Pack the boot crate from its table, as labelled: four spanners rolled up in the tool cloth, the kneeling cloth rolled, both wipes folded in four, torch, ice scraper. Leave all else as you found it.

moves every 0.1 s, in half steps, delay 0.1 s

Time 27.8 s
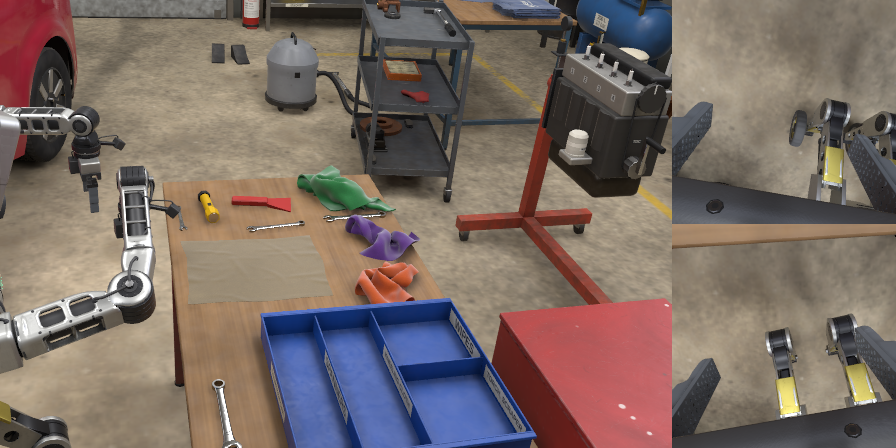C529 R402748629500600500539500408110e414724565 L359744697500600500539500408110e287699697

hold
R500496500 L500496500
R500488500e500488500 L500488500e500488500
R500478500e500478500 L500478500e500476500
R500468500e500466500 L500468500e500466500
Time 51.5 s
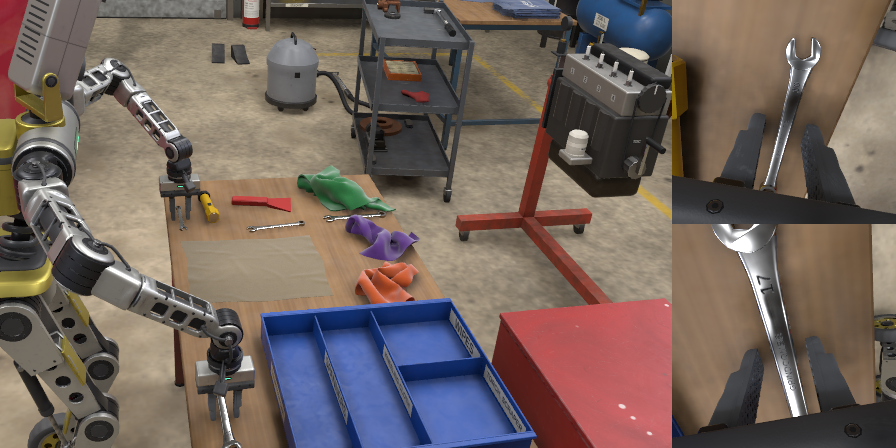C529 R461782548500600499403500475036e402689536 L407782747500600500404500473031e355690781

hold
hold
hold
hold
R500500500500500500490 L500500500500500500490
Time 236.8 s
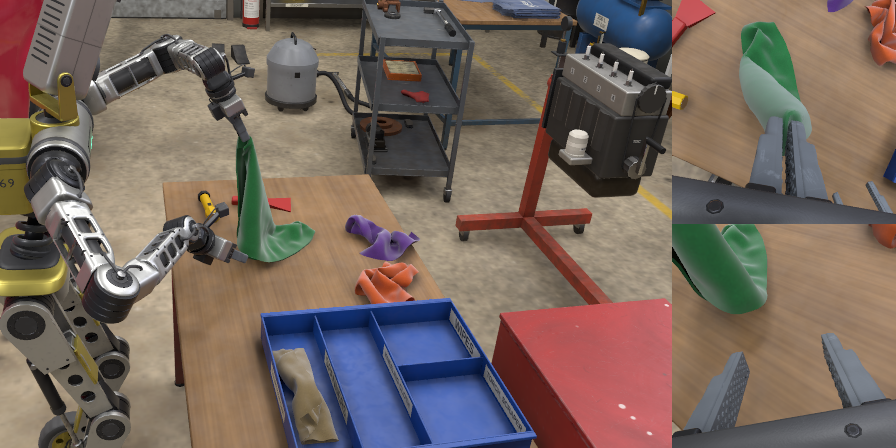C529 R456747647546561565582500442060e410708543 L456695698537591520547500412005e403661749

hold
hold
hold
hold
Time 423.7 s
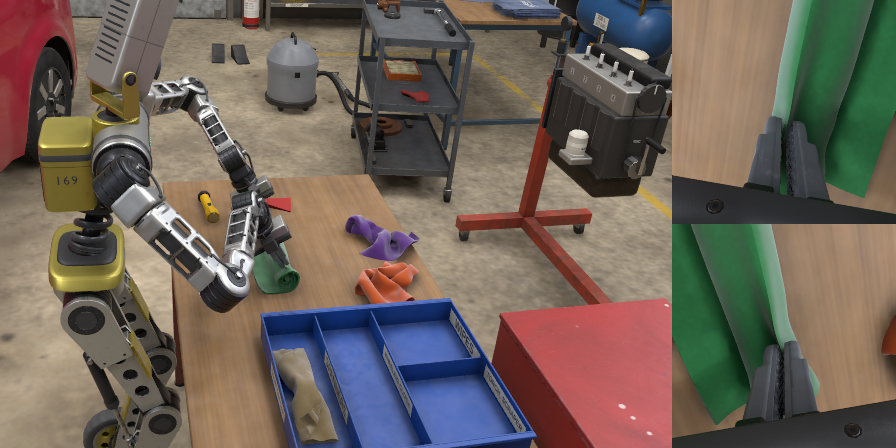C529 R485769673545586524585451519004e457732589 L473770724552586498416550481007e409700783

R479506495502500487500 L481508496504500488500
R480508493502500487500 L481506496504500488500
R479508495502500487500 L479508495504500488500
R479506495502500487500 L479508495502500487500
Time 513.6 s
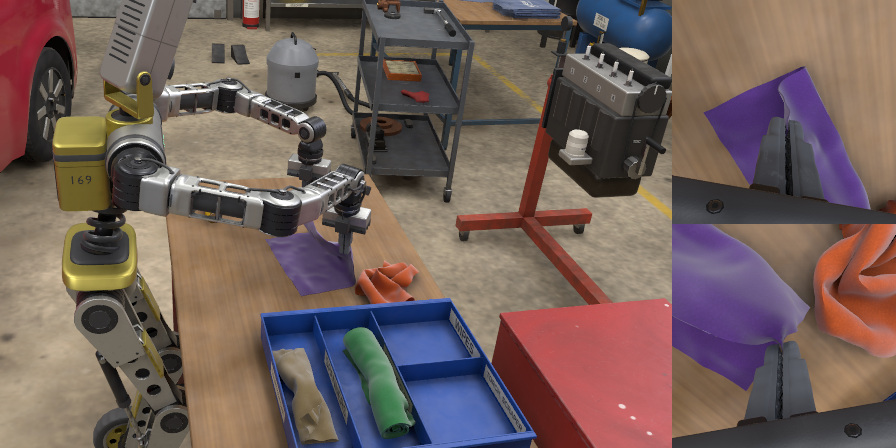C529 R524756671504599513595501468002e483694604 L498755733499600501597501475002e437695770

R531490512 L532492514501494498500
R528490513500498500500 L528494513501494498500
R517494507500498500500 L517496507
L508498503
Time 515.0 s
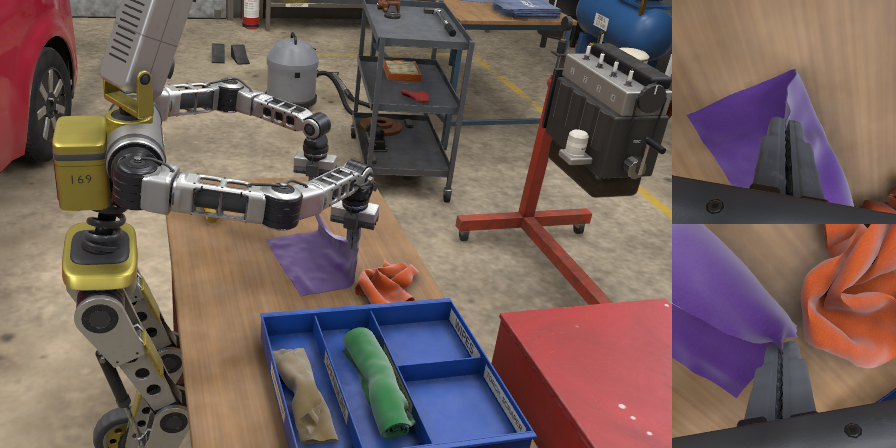C529 R527754673505599513595500469002e483692607 L502753735504600499597496478002e437695771

R472506487500502500500 L471504489497502490500
R473504485 L470504490498502493500
R475504487500502500500 L473504490498504493500
R475510487 L474508488497504490500e473498520
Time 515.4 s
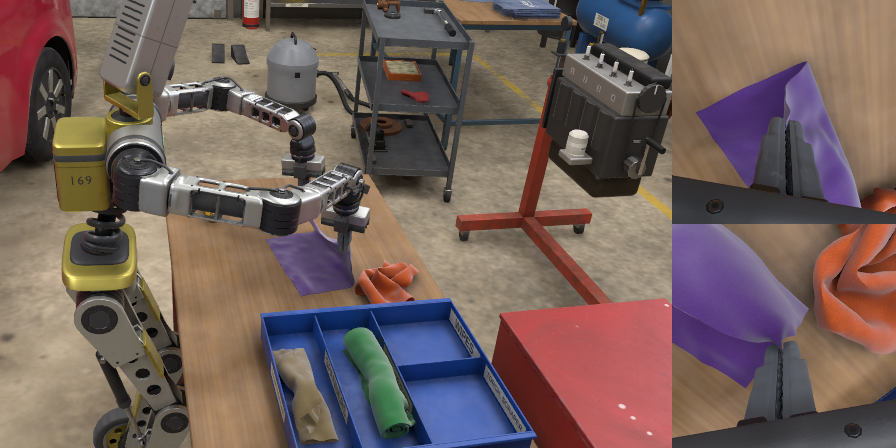C529 R522755670505599513595500468002e482692601 L495754733510599497596489475002e431696776

R475514489500502503500 L474510488497504490500
R477516491 L475512489497504490500
R478516489 L475514489496504492500
R478514489 L477514491496504492500
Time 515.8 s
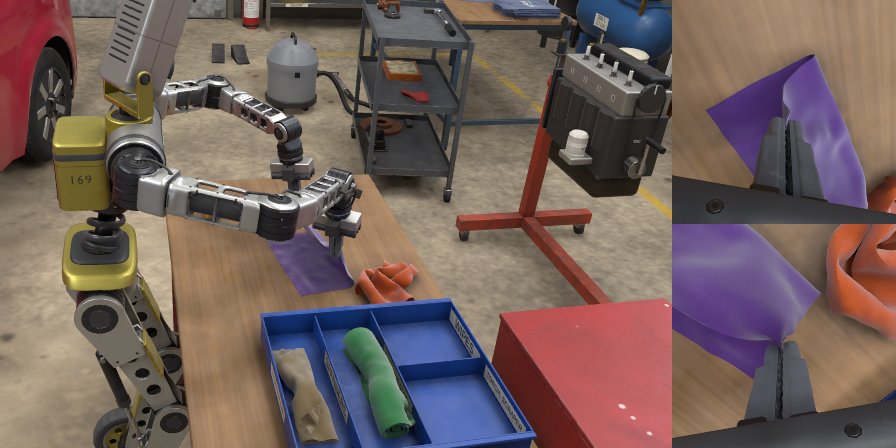C529 R516757668504599514594501467002e482693597 L490756730517598495595482473002e426696780

R477512488500502500500 L477514491497506490500
R475514489 L478516489499506492500
R475514489 L478516489499504492500
R478518489 L478518489497504490500
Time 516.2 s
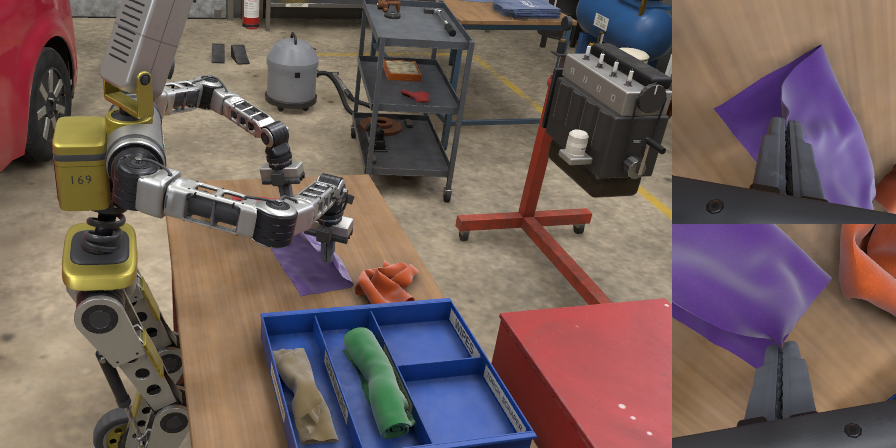C529 R511760665504599514594501466002e481695593 L485759728523597492592476470002e421698783

R483520490500502500500 L479520492495504489500
R482522491 L482522491495504489500
R480524493500502500500 L483522493497504490500
R483524493500502500500 L483522493497504490500
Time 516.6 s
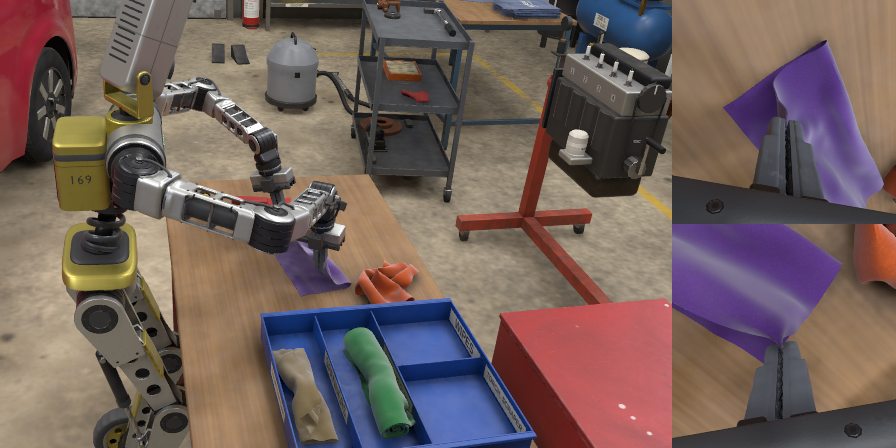C529 R507764663504599514594501465002e479696590 L480764726530595489589468468002e416700785

R483522493500504500500 L483522493497504490500
R482522491 L482522494495504489500
R482522491 L483522493495502489500
R485524494 L485524494495502489500
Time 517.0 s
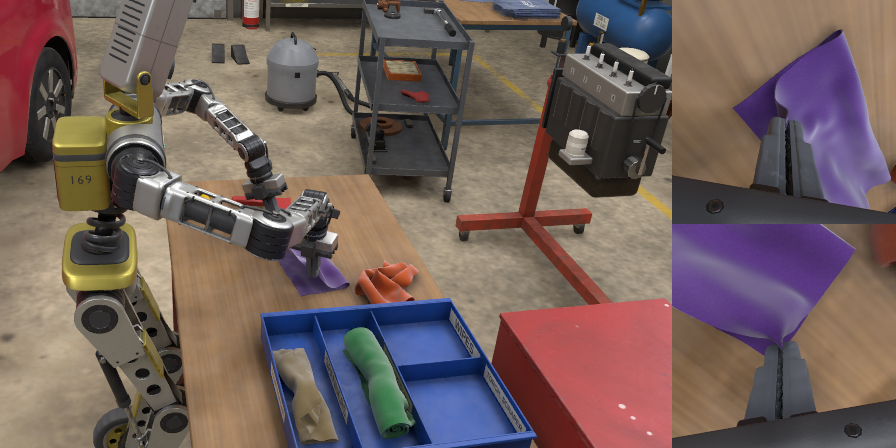C529 R503769662505599514593501463002e478699588 L477768725536592485586461466002e411703786

R486526495 L488526493497502490500
R489528495500502500500 L488526493495500489500
R489528495 L489526492495500489500
R489528495e498506499 L490528493495500489500
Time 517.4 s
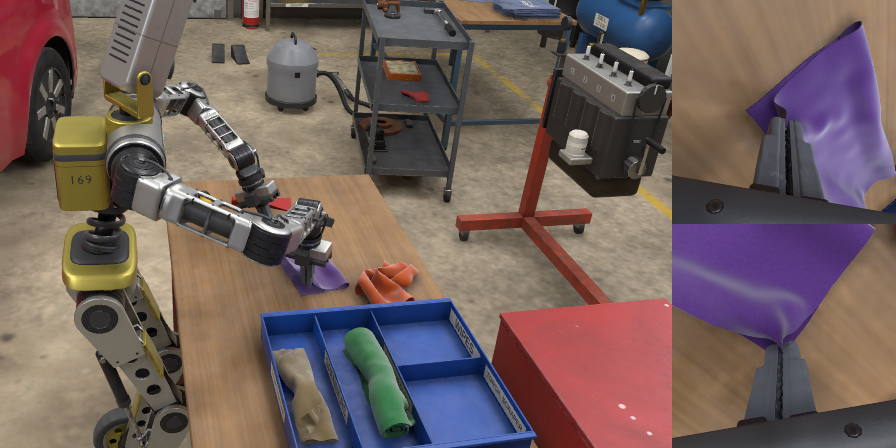C529 R500775661505599514593500463002e477702586 L474774724543589482582454467002e406706787

R489526495 L491526496495500489500
R494514498 L494516498496500492500
hold
R500500500
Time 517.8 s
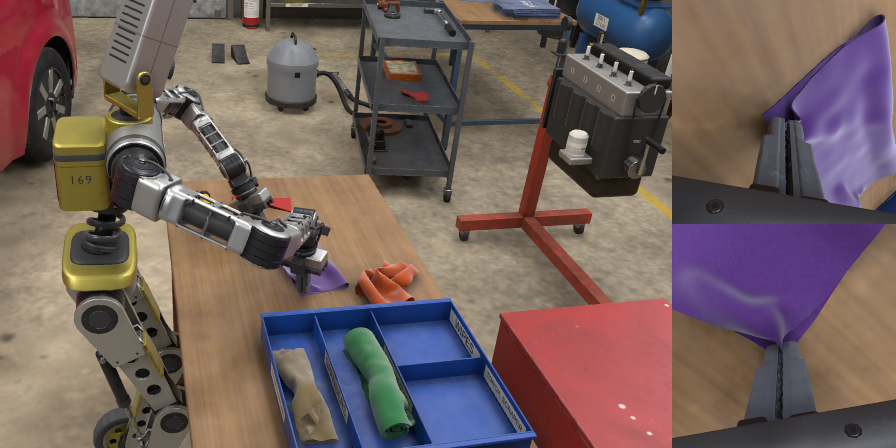C529 R498780660505599513593500462002e477703586 L472779722549585479579447468002e403709787

hold
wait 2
R500500500500500500512 L500500500500500500514
L500500500500500500508
hold
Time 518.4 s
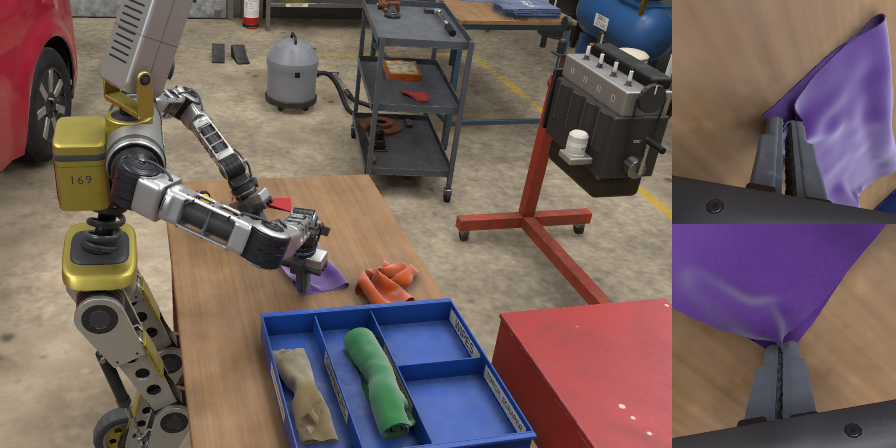C529 R498780660505599514593500462013e477703586 L472779722549585479579447468016e403709787

hold
R500500500500500500516 L500500500500500500511
hold
hold
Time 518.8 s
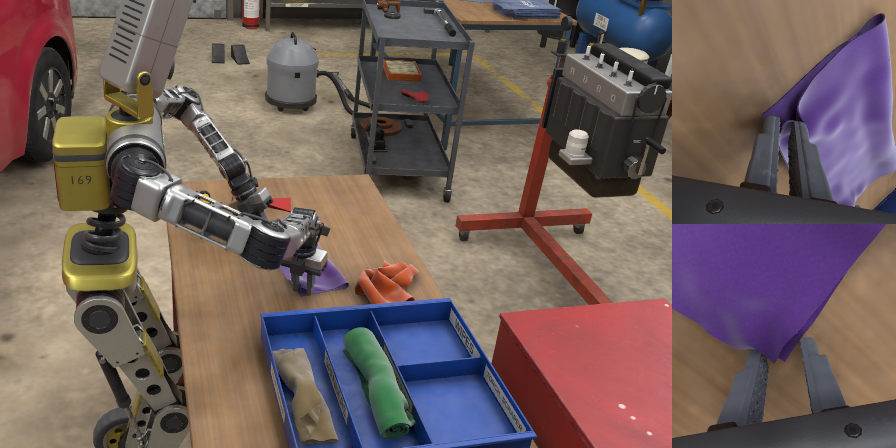C529 R498780660505599514593500462030e477703586 L472779722549585479579447468012e403709787

hold
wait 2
R498498496 L497496500
R495494489 L493488502
R493484482500500500505 L488480506501500498503e488482509
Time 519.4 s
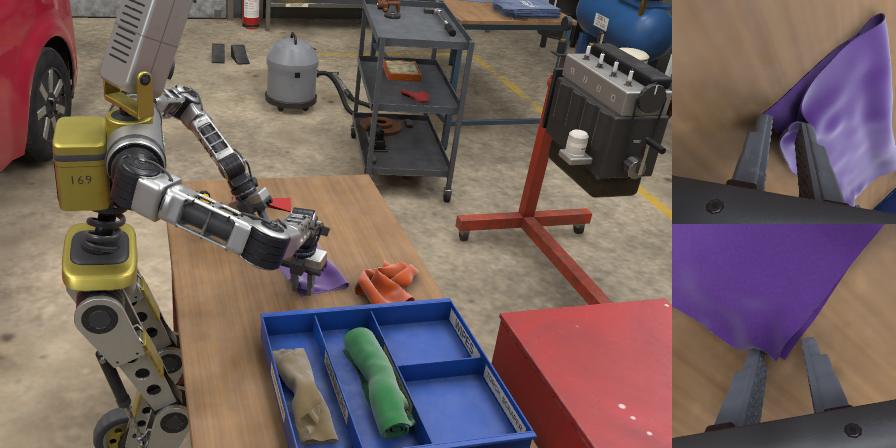C529 R498779659505599514593501462030e477703586 L471778722549585479579447468021e402709787

R494474481 L484476505
R496474485 L486480505
R498486493500500500497 L493490502
hold
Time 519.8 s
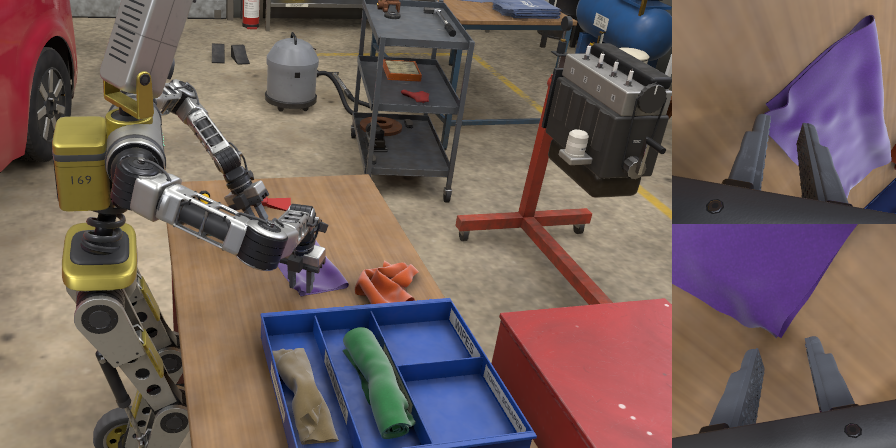C529 R497775656505599514593500462034e476701582 L469774724549585480578447468024e400705789

hold
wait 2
R498484513500508500500 L492490511502512507505
R497466528501514498503 L483478523506524512509
R497456535501518498500 L481474529509530512500
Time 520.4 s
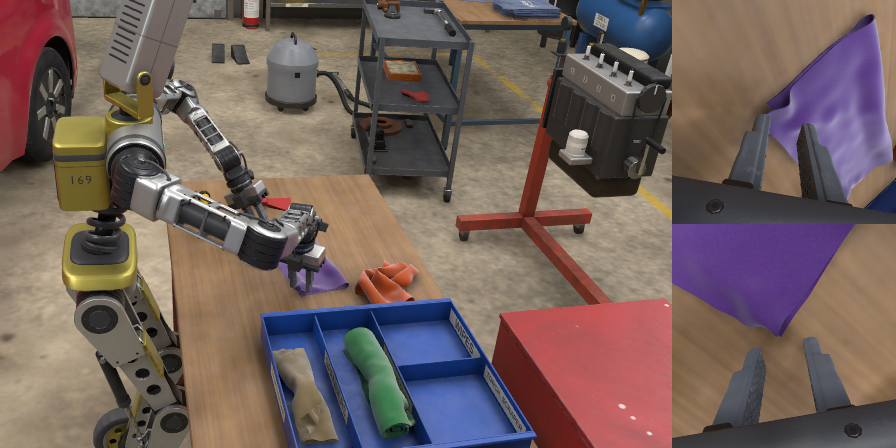C529 R497774656505599514592500460032e476700582 L468773724547586479578448465029e399704790

R497460535503518500500 L480476527509532512504
R496468539504518498500 L481474529508530513500
R494478542502516497500 L481472529509530514504
R490488545501516498500 L484472528509530512500
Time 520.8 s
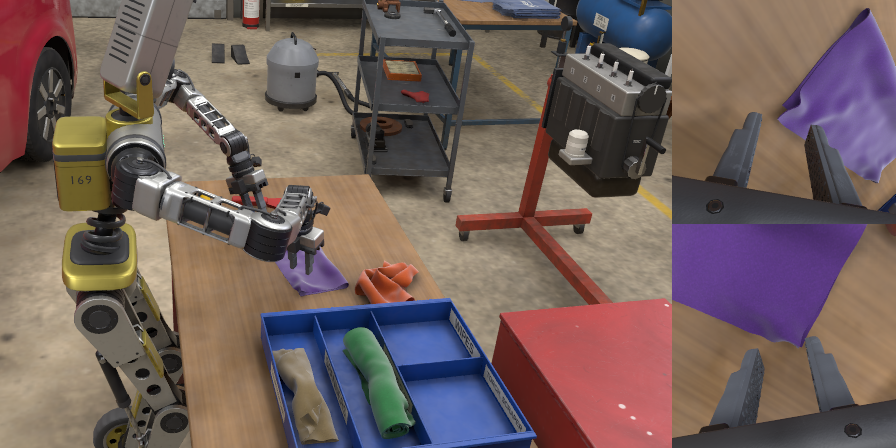C529 R496765664509599515586500449035e478698587 L464767731534591475572458446037e395697792

R487496548501516498504e511500545 L487474528509532512503
R485502551501514498500e510500547 L488480526508532509500
R487502552501514498500 L489484525509532504503
R488500551501514498497 L492486524509532502500
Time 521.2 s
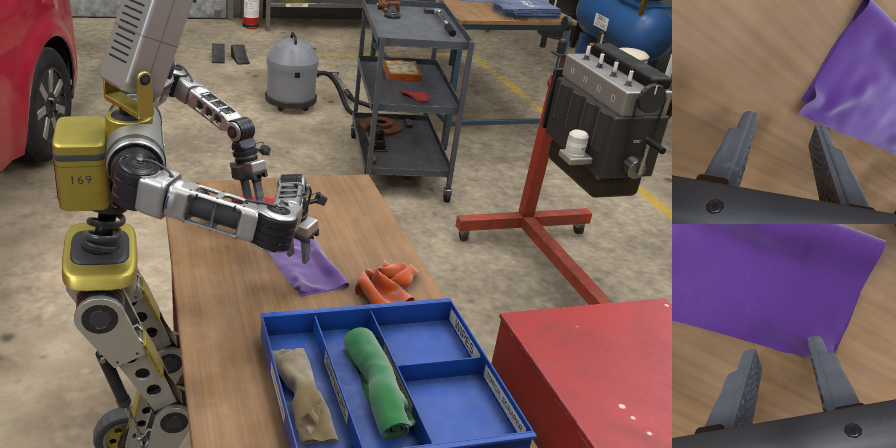C529 R494764674512598514579499439039e481698596 L461762736521594475561467428044e393693792

R489500549501514498500 L495486524509532502503
R488500551503514500500 L495486524510532503500
R487500552503514500500 L494488525512532501503
R488502551502514497500 L494488525510532500500
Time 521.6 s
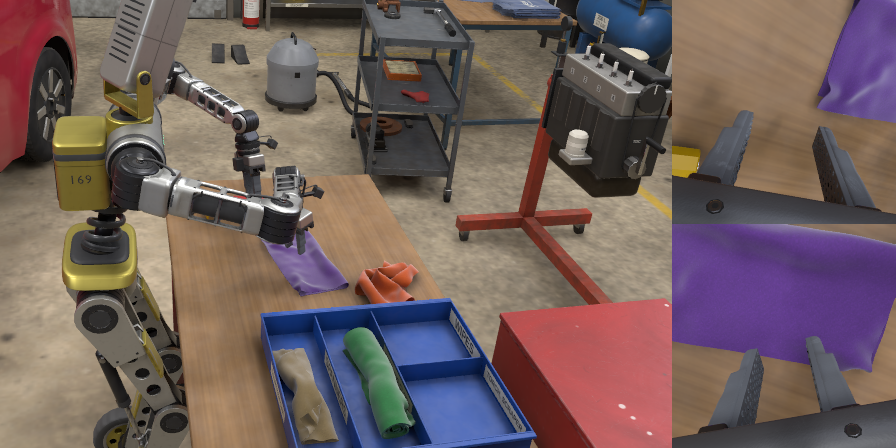C529 R491764685514598514572499431036e482700606 L460759742514596478542473413050e393692793

R488502551502514497500 L494486525509532502503
R488502551501514498500 L494486525510532503500
R488500551501514498500e494500555 L494486525510532503503
R488502551501514498500e493498554 L493486527510532503500e498490499
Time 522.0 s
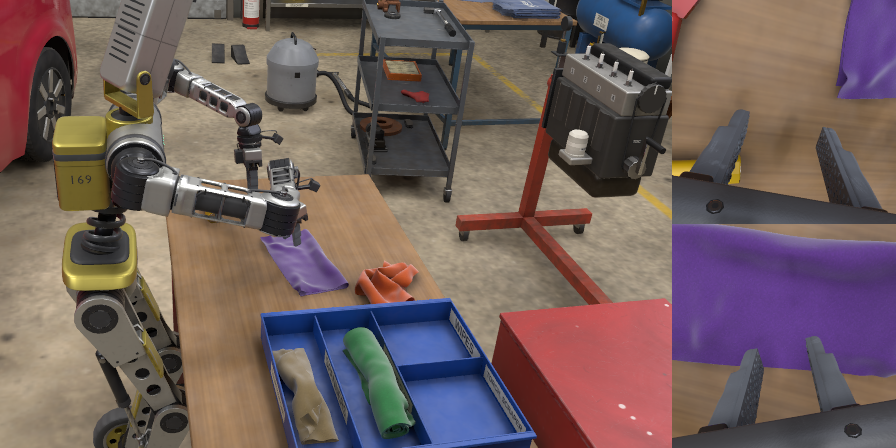C529 R489764696517598513565499424036e481701618 L458756747509598482520480404056e392691793

R489502552501514498500 L493484527509532502500
R491502550501514498500 L494484525509532502500
R488502551502514497500 L494486525510532500506
R488500551502514497500 L494486525512532501500
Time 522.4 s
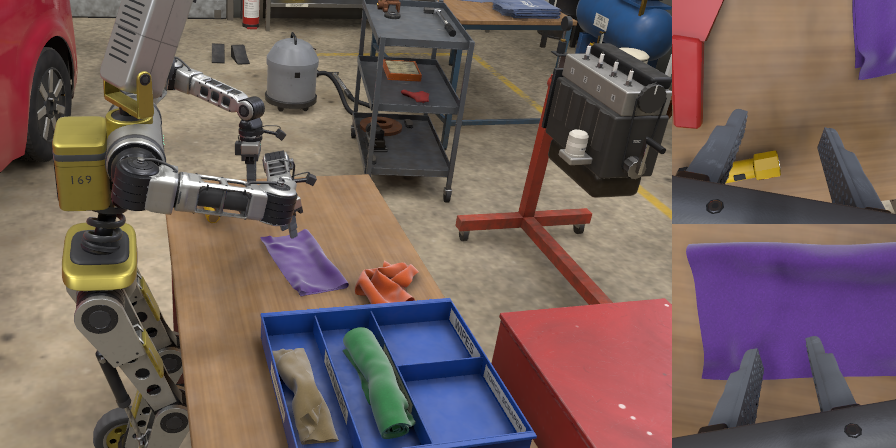C529 R486765707519597512556499417036e479702629 L457753753504599487497487401059e392689793

R488500551501514498500 L494486525510532503500
R488500551503514500500 L495486526510532503500
R488502551503514500500 L494486528509532502505
R489500549502514497500 L494486528509532502500
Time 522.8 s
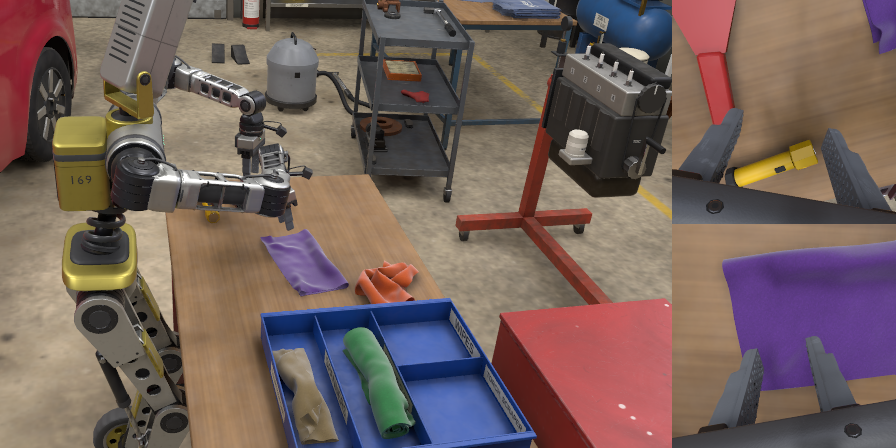C529 R484765718521597511547499412036e475703641 L456750758501600494473495404065e391688793

R488500546502512497500 L494488525509530502500
R493500530501508498500 L497492515507518500500
hold
hold
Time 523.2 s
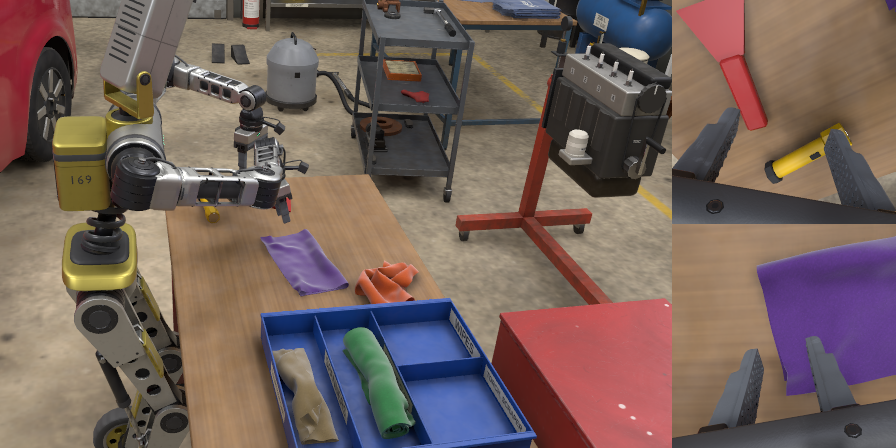C529 R482765727524597510539500408036e469703650 L455747763500600500455500411070e390688793

hold
R503512502
R505524504500500500503
R506530505
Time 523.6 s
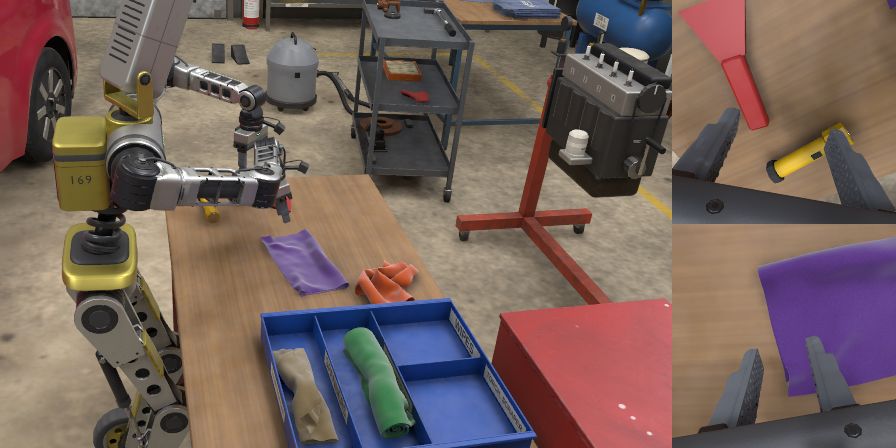C529 R482766727524597510539500408036e469704650 L455747763500600500455500411070e390688793

R506528505500500500495
R505530506e490508510
R505530506502500501500
R506528505
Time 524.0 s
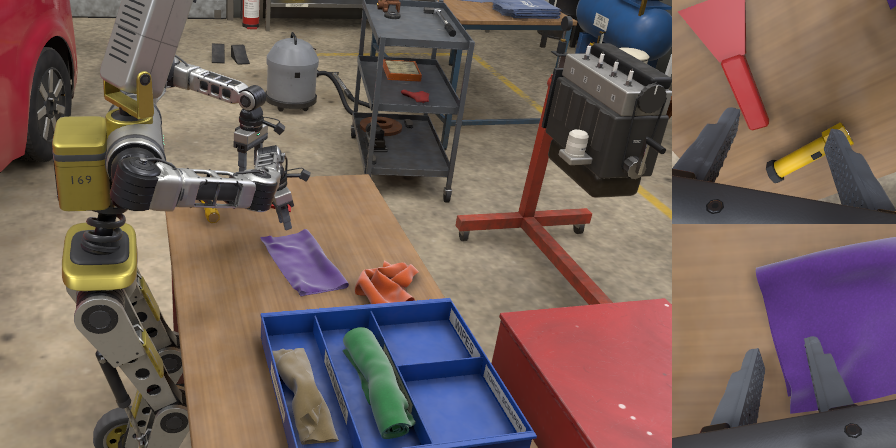C529 R484772728524597510539500408034e467706652 L455747763500600500455500411070e390688793

R505528504499500502500
R506530505
R506528505
R504516501502500501503
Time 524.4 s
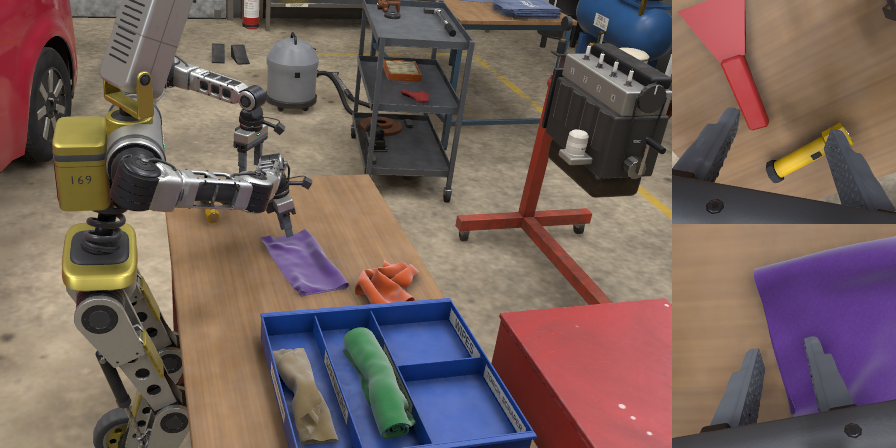C529 R485779729523597509539500408034e464709654 L455747763500600500455500411070e390688793

hold
R500500500500500500496
hold
R500500500
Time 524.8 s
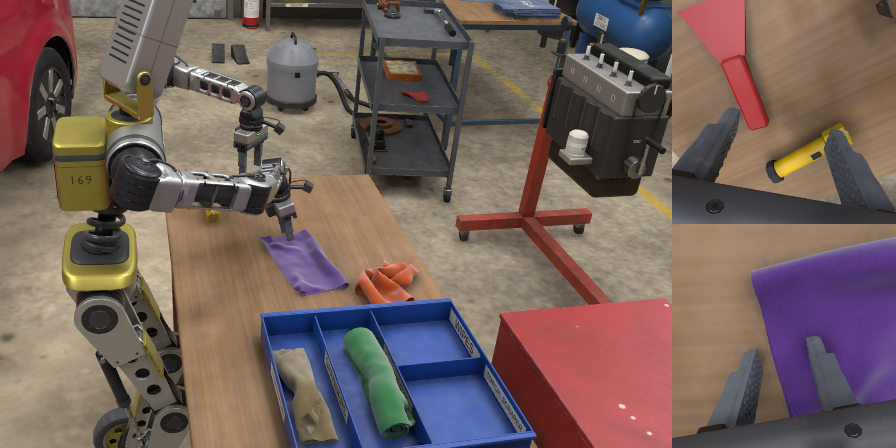C529 R485781729522597510539501408033e463710655 L455747763500600500455500411070e390688793

hold
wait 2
R500504500
R502506501
R502506501
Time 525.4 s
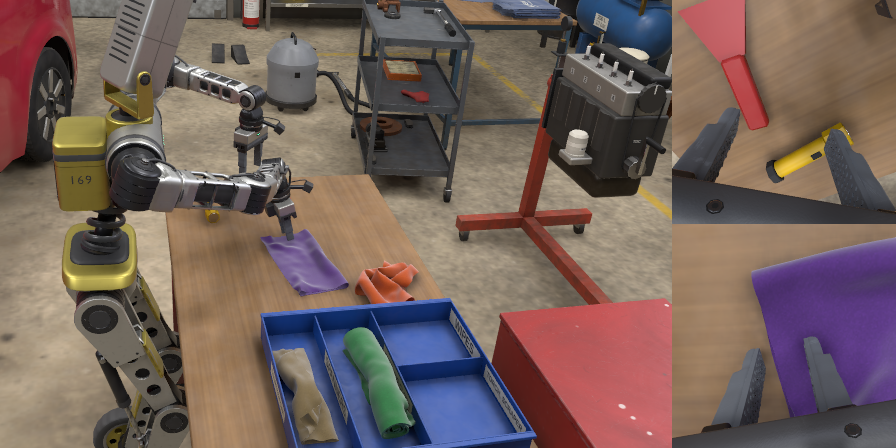C529 R486781729522597510539500408033e463710655 L455747763500600500455500411070e390688793

R502504501
R500506500
R501506498500500500495
R502506497
